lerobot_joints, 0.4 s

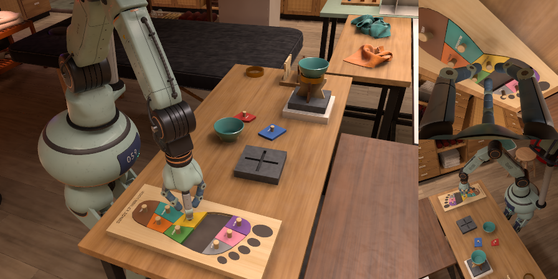R joints 34 28 110 7 35 -39, 378 -266 915, 2 -1 -100, 100 -1 2, 28, tips 0 -22 146, 19 11 146, -19 11 147. Torso joints 287. Base. Camera 661 -844 1570, -28 77 -58, 95 30 -7
{"j1.pos": 34.1, "j2.pos": 28.0, "j3.pos": 110.1, "j4.pos": 7.1, "j5.pos": 34.9, "j6.pos": -39.0, "grip.pos": 20, "thumb_x.pos": 0.0, "thumb_y.pos": -22.2, "thumb_z.pos": 146.2, "index_x.pos": 19.0, "index_y.pos": 11.1, "index_z.pos": 146.4, "middle_x.pos": -19.4, "middle_y.pos": 11.3, "middle_z.pos": 146.8, "t1.pos": 287.2, "forward.pos": 0.0, "left.pos": 0.0, "turn_left.pos": 0.0}

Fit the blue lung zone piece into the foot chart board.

{"j1.pos": 33.2, "j2.pos": 24.7, "j3.pos": 110.0, "j4.pos": 6.3, "j5.pos": 38.0, "j6.pos": -35.4, "grip.pos": 20, "thumb_x.pos": 0.0, "thumb_y.pos": -22.5, "thumb_z.pos": 146.2, "index_x.pos": 18.9, "index_y.pos": 11.1, "index_z.pos": 146.3, "middle_x.pos": -19.9, "middle_y.pos": 11.9, "middle_z.pos": 146.9, "t1.pos": 287.2, "forward.pos": 0.0, "left.pos": 0.0, "turn_left.pos": 0.0}
